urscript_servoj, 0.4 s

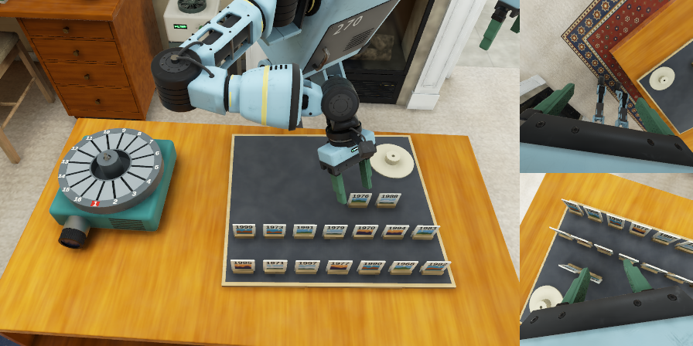R joints 102 75 -82 127 -117 73 -124, 476 -346 132, 47 -1 -88, -2 -100 0, 60. L joints 124 37 -75 114 108 -106 80, 407 146 284, 0 0 -100, 0 -100 0, 110. Torso joints 441. Base. Camera 752 -782 818, -50 34 -80, 57 82 0
servoj([1.7756, 1.3168, -1.4290, 2.2206, -2.0372, 1.2790, -2.1570]) # right
rq_move(116) # right
servoj([2.1632, 0.6453, -1.3088, 1.9811, 1.8771, -1.8485, 1.4015]) # left
rq_move(0) # left
set_torso([0.441])
set_base([0.000, 0.000, 0.0000])

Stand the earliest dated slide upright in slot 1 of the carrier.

servoj([1.7756, 1.3187, -1.4288, 2.2225, -2.0373, 1.2786, -2.1568]) # right
servoj([2.1639, 0.6451, -1.3083, 1.9831, 1.8778, -1.8484, 1.4037]) # left
set_base([0.025, 0.028, -0.0119])
